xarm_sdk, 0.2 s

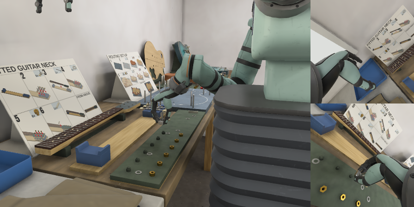R 330 -5 73, 0 1 -100, 98 -20 0, 15, tips 13 25 104, 18 53 105, 4 53 106. L 508 255 400, 0 0 -100, -100 0 0, 47, tips 13 2 104, 12 -80 105, 5 -36 62. Base. Camera 77 774 329, 32 -92 -24, -94 -33 0
right.set_servo_cartesian([330.1, -5.1, 73.0, -179.8, -0.4, 78.7])
right.set_gripper_position(157)
right.move_thumb(13.3, 25.1, 104.5)
right.move_index(17.6, 52.5, 105.1)
right.move_middle(4.0, 52.7, 105.6)
left.set_servo_cartesian([508.5, 255.3, 399.9, -179.9, -0.1, -90.1])
left.set_gripper_position(500)
left.move_thumb(12.7, 1.7, 104.3)
left.move_index(12.3, -80.2, 105.2)
left.move_middle(5.5, -36.4, 62.4)
base.move(0.0, 0.0, 0.0)

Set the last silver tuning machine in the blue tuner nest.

right.set_servo_cartesian([339.9, -38.3, 77.7, -180.0, 0.1, 71.2])
right.set_gripper_position(2)
right.move_thumb(14.8, 41.5, 99.2)
right.move_index(17.0, 41.9, 101.4)
right.move_middle(4.1, 46.3, 103.3)
left.set_servo_cartesian([508.2, 255.3, 399.9, -179.9, 0.0, -90.1])
left.set_gripper_position(499)
left.move_thumb(12.8, 1.6, 104.4)
left.move_index(12.4, -79.7, 105.2)
left.move_middle(5.5, -36.4, 62.5)
base.move(0.1, 0.1, 0.0)
